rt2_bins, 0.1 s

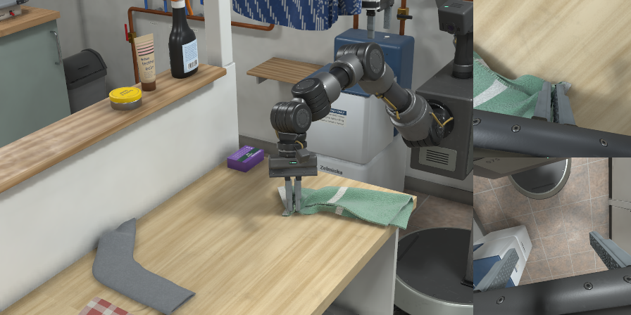R 313 50 207, 0 0 -100, 0 100 0, 110. L 147 867 21, -16 23 -96, 83 56 -1, 6. Camera -604 2133 879, 52 -73 -44, -82 -57 -4

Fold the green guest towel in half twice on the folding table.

0 128 128 128 128 128 128 0 128 128 128 128 128 128 241
